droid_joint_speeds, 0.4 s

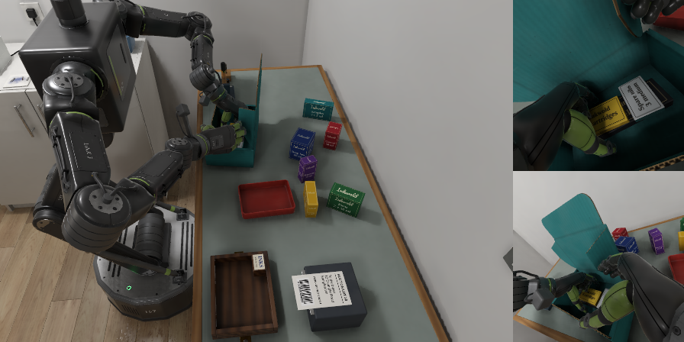R joints 75 73 -110 138 157 20 -15, 357 -82 145, 0 91 -42, 100 0 0, 89, tips 15 -5 124, 21 99 125, 4 99 126, -13 100 122, -28 99 105. L joints 66 34 -95 122 27 -77 89, 408 35 17, -1 -10 -99, -99 15 -1, 54, tips 15 1 125, 15 -94 126, 6 -43 74, -10 -41 66, -22 -39 60. Torso joints 433. Base. Camera 369 -892 789, 8 69 -72, 99 -11 1

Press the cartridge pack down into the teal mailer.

[-0.05, 0.10, 0.03, 0.01, -0.08, -0.08, 0.03, 0.07, 0.000, 0.000, 0.000, 0.000, 0.000, 0.000, 0.000, 0.000, 0.000, 0.000, 0.000, 0.000, 0.000, 0.000, 0.000, 0.00, 0.00, 0.00, 0.00, 0.00, 0.00, 0.00, 0.44, 0.000, -0.003, -0.003, 0.000, 0.000, 0.000, 0.000, 0.000, 0.000, 0.000, 0.000, 0.000, 0.000, 0.000, 0.000, 0.000, 0.000, 0.000, 0.000]
